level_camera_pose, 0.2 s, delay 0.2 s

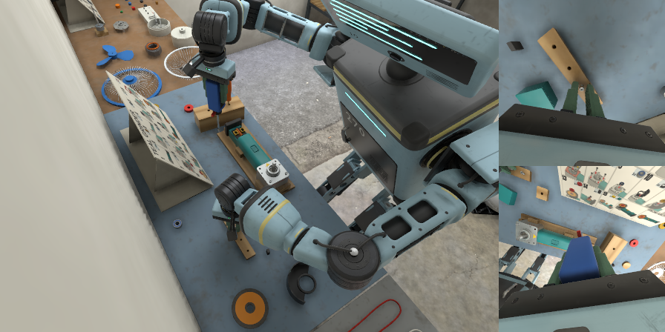R -83 583 687, 0 100 0, -89 0 45, 42. L -23 831 378, 0 100 0, -97 0 24, 15. Base. Camera 861, 2 81 59, 100 -3 0
R479646422500600500411500545042 L494708344500600500403500524015 B500500500

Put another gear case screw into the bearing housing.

R479646422500600500411500545032 L494707344500600500403500524008
